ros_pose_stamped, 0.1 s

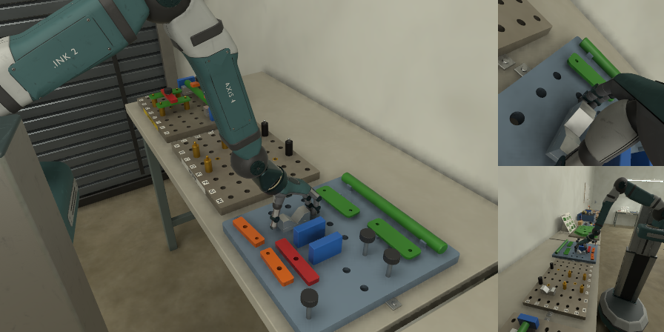R 180 -532 899, -1 0 -100, 20 -98 0, 92, tips 15 -7 124, 23 100 126, 7 101 125. Base. Camera -513 -265 1529, 82 -20 -54, -27 -96 -6
pose: {position: {x: 0.1796, y: -0.5324, z: 0.8993}, orientation: {x: -0.995, y: -0.102, z: 0.004, w: 0.001}}
gripper: {position: 0.0923}
thumb: {thumb_x: 0.0154, thumb_y: -0.0069, thumb_z: 0.1245}
index: {index_x: 0.0233, index_y: 0.0999, index_z: 0.1256}
middle: {middle_x: 0.0067, middle_y: 0.1008, middle_z: 0.1251}
base: {forward: 0.0000, left: 0.0000, turn_left: 0.000}

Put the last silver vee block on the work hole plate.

pose: {position: {x: 0.1787, y: -0.5322, z: 0.8991}, orientation: {x: -0.995, y: -0.103, z: 0.003, w: 0.001}}
gripper: {position: 0.0827}
thumb: {thumb_x: 0.0154, thumb_y: -0.0022, thumb_z: 0.1244}
index: {index_x: 0.0234, index_y: 0.0952, index_z: 0.1255}
middle: {middle_x: 0.0067, middle_y: 0.0961, middle_z: 0.1251}
base: {forward: -0.0001, left: 0.0000, turn_left: -0.001}
